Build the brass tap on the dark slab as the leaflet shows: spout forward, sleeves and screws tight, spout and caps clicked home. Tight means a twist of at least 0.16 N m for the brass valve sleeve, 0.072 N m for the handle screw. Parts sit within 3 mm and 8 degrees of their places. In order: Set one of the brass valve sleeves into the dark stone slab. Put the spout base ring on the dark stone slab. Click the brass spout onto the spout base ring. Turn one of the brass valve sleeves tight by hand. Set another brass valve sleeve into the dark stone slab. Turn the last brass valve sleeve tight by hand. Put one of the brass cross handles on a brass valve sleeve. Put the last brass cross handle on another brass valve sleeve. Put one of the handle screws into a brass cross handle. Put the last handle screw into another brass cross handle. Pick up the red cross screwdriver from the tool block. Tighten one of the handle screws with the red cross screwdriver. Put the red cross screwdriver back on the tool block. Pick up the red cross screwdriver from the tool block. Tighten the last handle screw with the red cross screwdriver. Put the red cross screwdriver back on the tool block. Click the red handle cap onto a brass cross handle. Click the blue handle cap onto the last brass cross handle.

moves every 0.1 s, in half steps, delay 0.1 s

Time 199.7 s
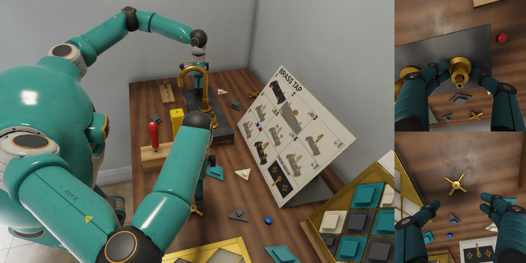C540 R496647360499600500497500600075t500453645i512545646m488546646e471592290 L499649498500600501486499599042t500530646i512471646m488471646e429576521

L501498502499402498500
L500500500499420498500
L500500500500442500500
L500500500498468501500
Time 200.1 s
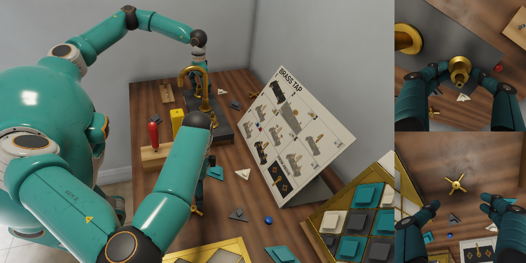C540 R496647360500600500497500600075t500453645i512545646m488546646e471592290 L499648498501600500429500570042t500530646i512471646m488471646e429576521

hold
L500500500500500500500
L500500500
Lt500496500i500504500m500504500
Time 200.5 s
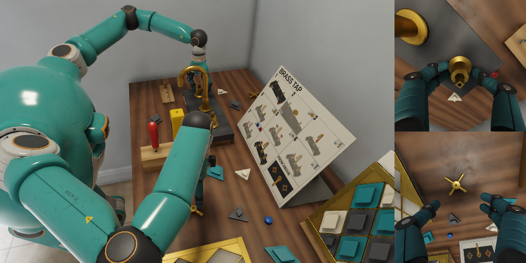C540 R496647360500600500497500600075t500453645i512545646m488546646e471592290 L499648498500600500423500563042t500530646i512471646m488471646e429576521

Lt500495500i500505500
Lt500495500m500504500
Lt500495500i500505500m500504500
Lt500495500i500505500m500504500
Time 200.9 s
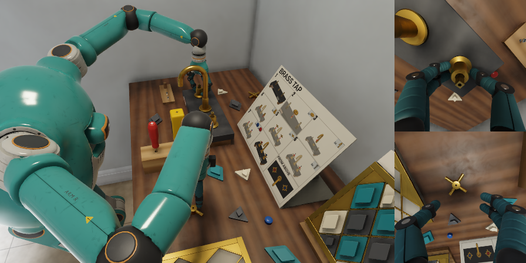C540 R496647360500600500497500600075t500453645i512545646m488546646e471592290 L499648498500600500423500564033t500526646i512475646m488475646e429576521

Lt500495500i500505500m500504500
Lt500495500i500505500m500504500
Lt500500499i500500501m500504500
L500500500500504500500t500501500i500499500m500504501
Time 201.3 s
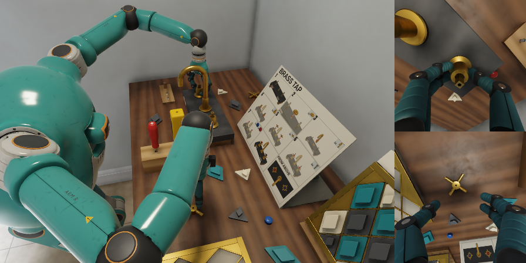C540 R496647360500600500497500600075t500453645i512545646m488546646e471592290 L499648498500600500423500564025t500522646i512479647m488479646e429576521

L500500500500520500500t500495499i500504499m500501500
L500500500500542500500t500487496i500509497m500505498
L500500500500570500500t500484495i500511497m500507497e502498499
L502500499500592500500t500486495m500508497
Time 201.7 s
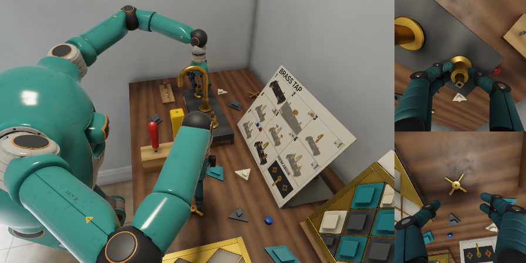C540 R496647360500600500497500600075t500453645i512545646m488546646e471592290 L499648498500600500439500579023t500521646i512480647m488481647e429576521

L501500497500600500500i500511497m500509497
L499500498500602500500t500486495m500510497
L499500498500602500500t500484494i500512496m500511496
L499500498500602500500t500482493i500514495m500512496
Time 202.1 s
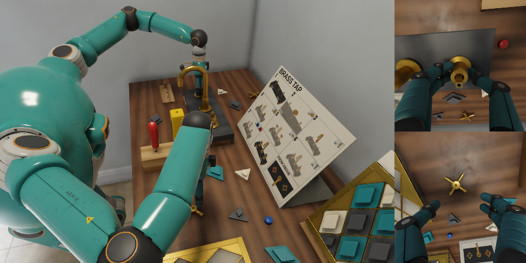C540 R496647360500600500497500600075t500453645i512545646m488546646e471592290 L499648498500600500510500599022t500520645i512480647m488481646e429577522

L499498498500602500500e500500500
L497498499500602500500
L497498499502602499500
L497498499502602499500
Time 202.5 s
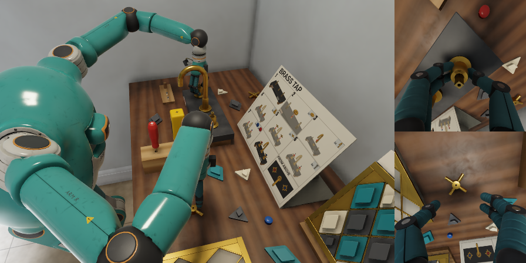C540 R496647360500600500497500600075t500453645i512545646m488546646e471592290 L499649498500600500576500565022t500520645i512481647m488481646e429578522

L496500500501602502500
L496500500501602502500
L497500502500602500500e498500501
L497500502500602500500
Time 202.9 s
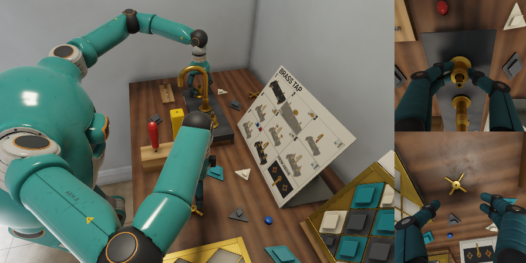C540 R496647360499600500497500600075t500453645i512545646m488546646e471592290 L499649498500600500600500493022t500520646i512481646m488481646e429579522

L497500502500602500500
L499500503501602502500
L499500503503600501500
L499500503502602499500
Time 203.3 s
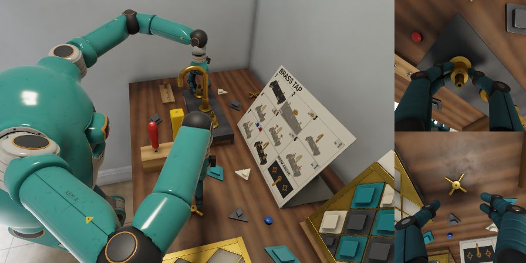C540 R496647360499600500497500600075t500453645i512545646m488546646e471592290 L499649498500600500567500426022t500520646i512481646m488481646e429581522

L499500503500602500500e497498502
L500500504500602500500
L500500504500602500500
L500500504500602500500
